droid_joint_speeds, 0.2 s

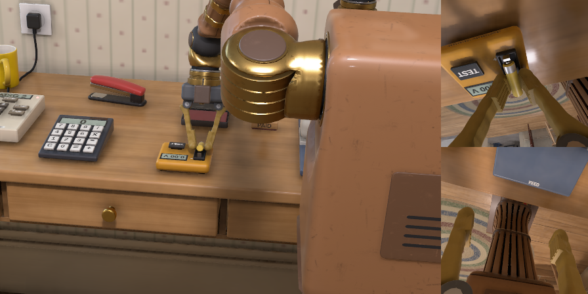R joints 112 0 79 83 112 82 -100, 423 78 233, 0 0 -100, 0 -100 0, 100. L joints 115 5 -16 77 11 -55 -20, 477 357 52, -29 0 -96, 1 -100 0, 13. Torso joints 355. Camera -889 230 690, 90 6 -43, 8 -100 4

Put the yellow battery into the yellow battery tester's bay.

[0.00, 0.00, 0.00, -0.01, 0.00, 0.00, 0.00, 0.00, 0.22, 0.08, 0.07, 0.47, 0.09, 0.65, -0.12, 0.94, 0.000]
